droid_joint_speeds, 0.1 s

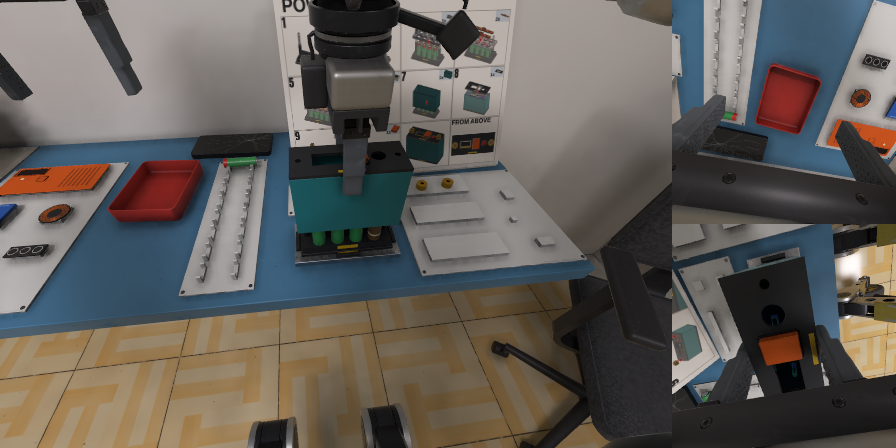R joints 110 25 -87 103 -70 97 -10, 378 -51 141, 0 0 -100, -100 -1 0, 57. L joints 111 44 -81 83 -76 115 -136, 463 249 214, 0 0 -100, 0 100 0, 110. Torso joints 281. Base. Camera 119 -9 328, 67 -7 -74, -11 -99 0

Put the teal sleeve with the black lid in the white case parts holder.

[0.23, -0.08, 0.16, -0.30, 0.23, 0.27, -0.10, 0.57, -0.01, 0.00, 0.00, 0.01, 0.00, -0.01, 0.00, 0.00, 0.004, 0.000, 0.000, 0.00]
